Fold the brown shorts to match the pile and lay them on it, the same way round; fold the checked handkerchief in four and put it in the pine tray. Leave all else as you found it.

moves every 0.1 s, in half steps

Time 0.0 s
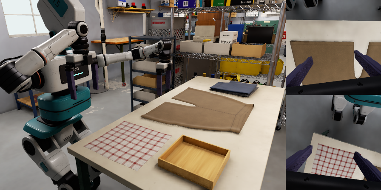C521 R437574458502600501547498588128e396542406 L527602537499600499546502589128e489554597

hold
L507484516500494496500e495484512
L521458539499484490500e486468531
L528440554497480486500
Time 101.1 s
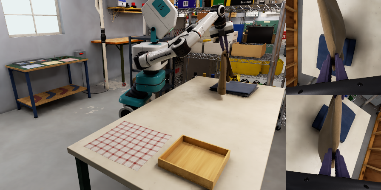C521 R626550571538591519588472461010e551536533 L643551615522595475412530537010e600521692

hold
hold
hold
hold
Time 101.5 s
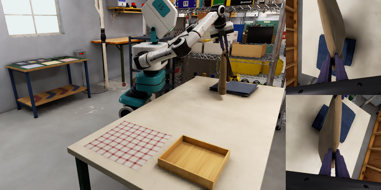C521 R626550571538591519588472461010e551536533 L643551615522595475412530537010e600521692

hold
hold
hold
hold
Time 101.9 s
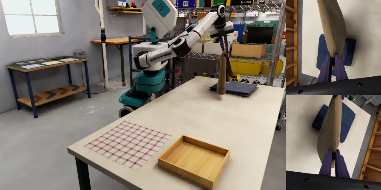C521 R626550571538591519588472461010e551536533 L643551615522595475412530537010e600521692

hold
hold
hold
hold
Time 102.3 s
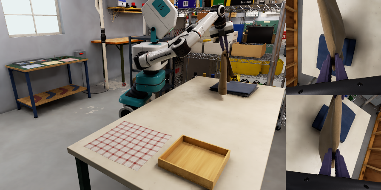C521 R626550571538591519588472461010e551536533 L643551615522595475412530537010e600521692

hold
hold
hold
hold
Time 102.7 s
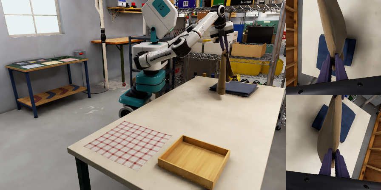C521 R626550571538591519588472461010e551536533 L643551615522595475412530537010e600521692

R499498510500502500500 L503498508
R500496520 L503496518500502500500
R500494526500502500500 L506494524502504498500
R498494528502504500500 L506492524502504498500
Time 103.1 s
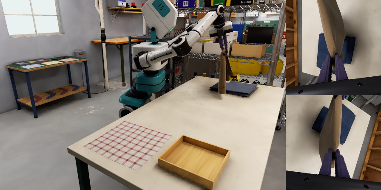C521 R626549576538591518587472460010e552535534 L644550619522595476413530539010e600521694

R498494530502504498500 L508492525502504500500
R498492532500504498500 L508494527502504500500
R499492534500506500500 L508494529502504498500
R499494536502506500500 L509494533502504498500
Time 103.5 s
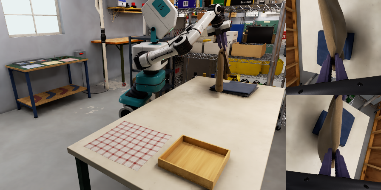C521 R626548583539591517585472456010e553534537 L646549625522595476414530542010e600521697

R499496538502506498500 L509496533502506498500
R499496540502506498500 L511498533502506498500
R499496540502506500500 L511496535502506500500
R501496540502506500500 L511496537502506500500
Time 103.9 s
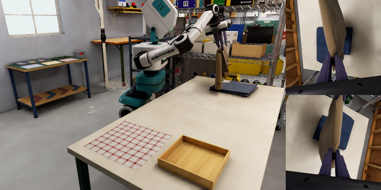C521 R626548592540590516583472452010e555532541 L648548632521595476417530546010e600522702

R501496542502506500500 L511498537502506498500
R499496544502506498500 L511498537502506498500
R499498544500506498500 L511498537502506498500
R499500544500506500500 L511498537502504498500
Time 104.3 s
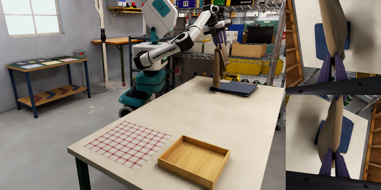C521 R626547600541590515581471449010e557531546 L650548639522595476419531550010e600523708

R499502542502506500500 L511500537502504498500
R501500540502506498500 L511502537502506498500
R501500540502506498500 L511502535504506498500
R499502542502506500500 L509502535504506500500
